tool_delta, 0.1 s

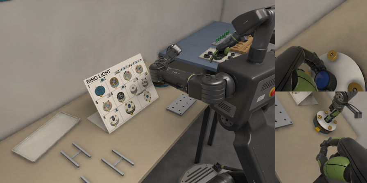R 508 575 1197, 3 100 -1, -98 3 21, 0, tips 33 78 94, 28 110 122, 5 40 64, -10 38 59, -22 38 55. L 142 707 1288, 1 100 -1, 86 -1 -51, 35, tips 15 -18 124, 23 -67 125, 6 -67 125, -10 -43 55, -22 -41 51. Base. Camera 1614, -1 55 83, 100 2 0

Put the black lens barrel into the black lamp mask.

R500501500t500500501i500500500r500500501l500500500 L499490501501500499485t502474494i499508498m500506497r500500500l501500501 B500500500
